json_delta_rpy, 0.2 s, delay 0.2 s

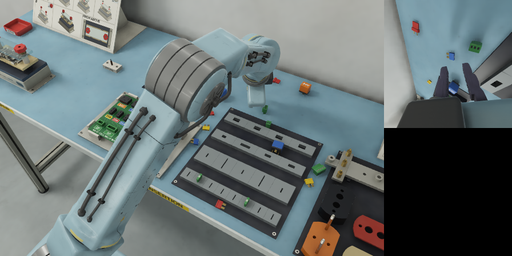R 702 -60 54, 41 15 -90, -78 -46 -43, 26. Camera 12 -327 703, 55 39 -74, 53 -84 -5

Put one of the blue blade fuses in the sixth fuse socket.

{"arm": {"position": {"x": -2.4, "y": -3.5, "z": 0.3}, "rotation": {"roll": 12.6, "pitch": 1.0, "yaw": -17.0}}}
